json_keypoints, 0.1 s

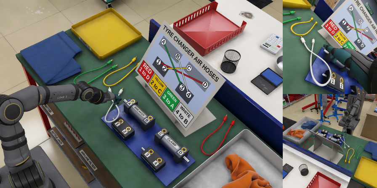R 504 130 96, 0 0 -100, 99 -17 0, 0, tips 61 68 76, 18 73 96, 4 66 92. Base. Camera 36 -594 1315, 41 45 -80, 77 -63 4
{"arm": {"points": [503.6, 130.4, 215.7, 493.7, 132.1, 95.7, 513.4, 128.7, 95.7], "thumb": [60.9, 68.4, 75.8], "index": [18.2, 72.7, 96.5], "middle": [4.0, 65.6, 91.5]}, "base": [0.0, 0.0, 0.000]}

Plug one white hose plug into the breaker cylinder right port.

{"arm": {"points": [503.6, 130.5, 215.7, 470.5, 136.2, 95.8, 536.6, 124.7, 95.7], "thumb": [25.4, -0.8, 105.1], "index": [12.6, 86.7, 104.5], "middle": [4.9, 38.5, 67.9]}, "base": [0.0, 0.1, 0.000]}
